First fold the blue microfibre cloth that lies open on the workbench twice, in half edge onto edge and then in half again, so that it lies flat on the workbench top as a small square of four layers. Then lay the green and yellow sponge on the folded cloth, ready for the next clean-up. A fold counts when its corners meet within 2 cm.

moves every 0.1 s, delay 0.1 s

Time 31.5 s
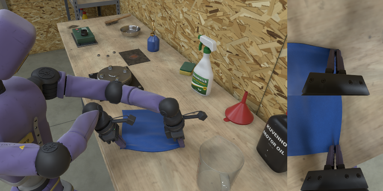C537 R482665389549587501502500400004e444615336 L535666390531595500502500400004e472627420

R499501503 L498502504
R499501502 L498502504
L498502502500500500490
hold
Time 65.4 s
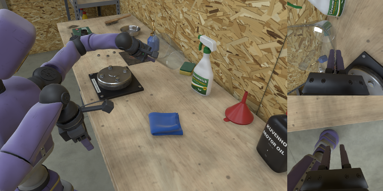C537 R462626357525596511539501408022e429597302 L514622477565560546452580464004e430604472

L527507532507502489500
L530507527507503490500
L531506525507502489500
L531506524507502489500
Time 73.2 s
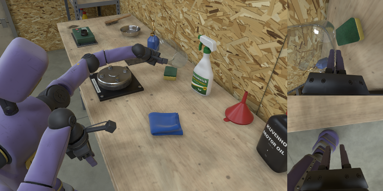C537 R462644357525596511539501408022e434621303 L524645509563559550454581463004e440623468

L495496494498500502500
hold
hold
hold
hold
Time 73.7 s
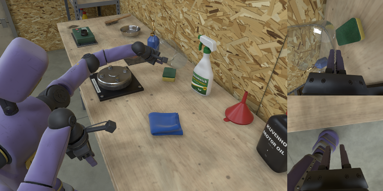C537 R462644357525596511539501408022e434621303 L524644508562562549452579462004e440623468

hold
L498500499
hold
L497499499
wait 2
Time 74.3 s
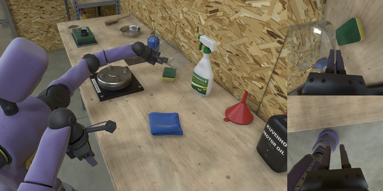C537 R462644357525596511539501408022e434621303 L524644508562562549452579462004e441623468

L495498495499501501500
L493496491498501503500
L492495488497501504500
L492495486496501504500
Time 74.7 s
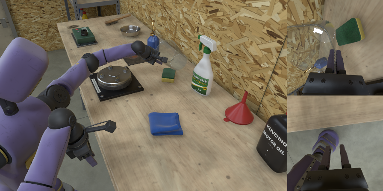C537 R462644357525596511539501408022e434621303 L522643505560566546448576460004e440623468

L491495485496501505500
L491495484496501505500
L491495484496501505500
L491495484496501505500
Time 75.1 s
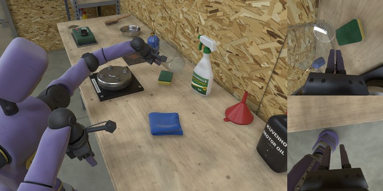C537 R462644357525596511539501408022e434621303 L519641499554573541442568456004e440623468

L492496485496501505500
L492497486496501505500
L492498488497501504500
L493498490498501503500
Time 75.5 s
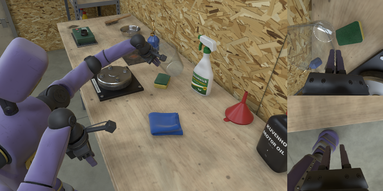C537 R462644357525596511539501408022e434621303 L517639493549579536436561453004e443626467

L495498493498501502500
hold
hold
hold
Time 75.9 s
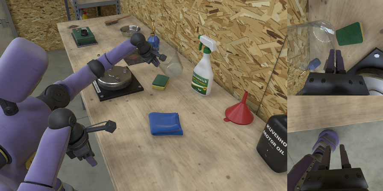C537 R462644357525596511539501408022e434621303 L517639491548581534435559452004e446629466

hold
hold
L496500499
hold
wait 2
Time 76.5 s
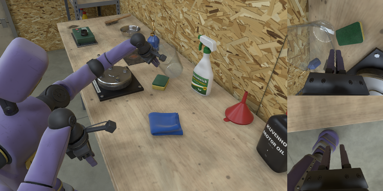C537 R462644357525596511539501408022e434621303 L517639491548581534435559452004e446628466

R498497499 L497498499e501500499
R498491500e501494503 L496492499e502495499
R498483500e500487504 L496483499e504489498
R498477500e499480504 L496476499e507486496
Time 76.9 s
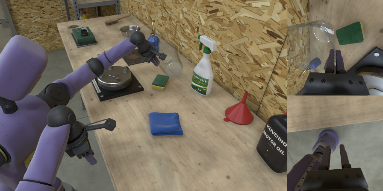C537 R462640357525596511539501408022e434618303 L516635492548581534434559452004e446625466

R498473499e499477504 L497472499e510485493
R498473499e499477504 L498474499501500499500e509484494
R499476499e499478503 L498476499e506482495
R499478499e498479503 L498478499e504480496
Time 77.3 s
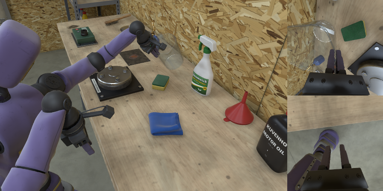C537 R462628357525596511540501408022e433607304 L516624492548581535435559452004e448618464

R498479499e498480502 L498479499e504479497
R498483499e499482502 L498482499e501480498
R499490499e499488501 L498489498e501486500
Re501496502 Le502496499
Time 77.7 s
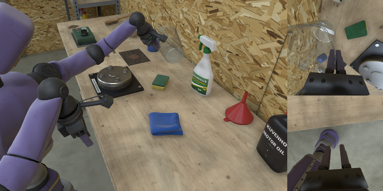C537 R462621357525596511540501408022e432600304 L517617492548581535435559452004e448609464

hold
hold
hold
hold
Le500497501
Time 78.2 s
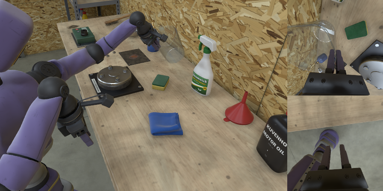C537 R462621357525596511539501408022e432600304 L517617491548581535435559452004e448610464

Le497494503
Le497491502
Le499494501
Le499494500
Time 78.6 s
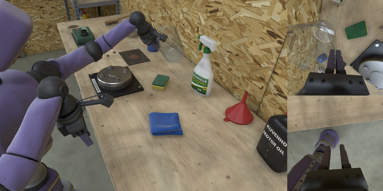C537 R462621357525596511539501408022e432600304 L517617491548581535435559452004e446608465

Le499494500
Le499494500
Le499494500
Le499494500
Le499494500
Le499494500
Le499494500
Le499494500
Le499494500
Le499494500
Le499494500
Le499494500
Le499494500
L494499493499499502500
L490498482496497505500
L485498468493495508500
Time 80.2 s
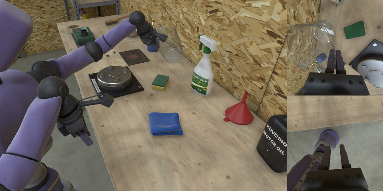C537 R462621357525596511539501408022e432600304 L515617488544583533434555449004e448608464

L480499455490494511500
L479499448488493513500
L480499445487492515500
L484498445488487512500e500468496
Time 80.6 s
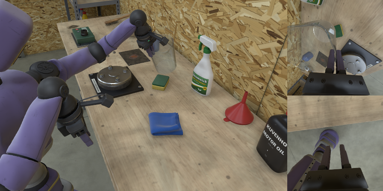C537 R462621357525596511539501408022e432600304 L508616468525594524431535436004e451605462

L485499440488476508500e494452495
R498499500 L487497435489467505500e502454488
L488497429489457504500e509457480
L489496429491452504500e515464473
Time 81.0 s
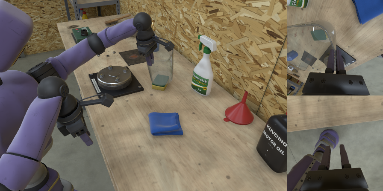C537 R462621357525596511539500408022e432600304 L506617445512598517455520413004e453592457

L496496440494461502500e518476470
L501499445494468501500
L502498446494468500500
L502499446495469500500
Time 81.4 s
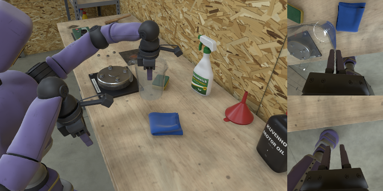C537 R462621357525596511539501408022e432600304 L506616420501599511507511401004e460584445

L501502448496469500500
L501504453497468499500
L501505459498468499500e511496467
L501506463499468500500e509498467
